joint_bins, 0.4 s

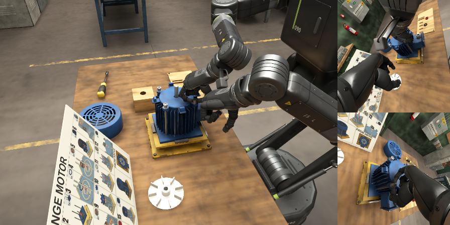R joints 86 -12 -91 66 50 -103 100, 504 104 182, -6 -11 -99, 89 -46 0, 6, tips 15 32 107, 20 61 108, 7 45 64, -10 42 56, -23 41 52. L joints 51 50 -25 96 82 -88 -27, 495 284 243, 0 0 -100, -57 82 0, 22, tips 15 -21 124, 16 -72 125, 6 -44 74, -10 -40 66, -22 -39 59. Torso joints 304. Base. Camera 720 755 702, -15 -76 -64, -98 20 -1

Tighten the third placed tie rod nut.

130 129 129 131 128 127 126 29 129 127 127 127 130 127 128 128 134 128 128 131 128 127 132 128 128 128 129 128 128 128 58 128 128 128 128 128 128 128 128 128 128 128 128 128 128 128 128 128 128 128
